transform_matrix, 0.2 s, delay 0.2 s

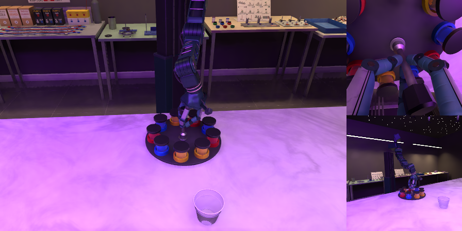R 418 -441 85, -18 -23 -96, -59 -75 29, 9, tips 0 -12 152, 11 6 152, -11 6 152. Base. Camera 1013 -1057 671, -62 57 -54, 68 73 0
matrix: 0.784 -0.593 -0.185 0.418 -0.621 -0.750 -0.227 -0.441 -0.004 0.292 -0.956 0.085; gripper: 0.009; thumb: 0.000 -0.012 0.152; index: 0.011 0.006 0.152; middle: -0.011 0.006 0.152
base: 0.000 0.000 0.000

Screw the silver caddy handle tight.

matrix: -0.060 -0.955 -0.291 0.417 -0.998 0.057 0.019 -0.443 -0.002 0.292 -0.956 0.086; gripper: 0.000; thumb: 0.000 0.002 0.145; index: -0.008 -0.005 0.140; middle: 0.007 -0.004 0.140
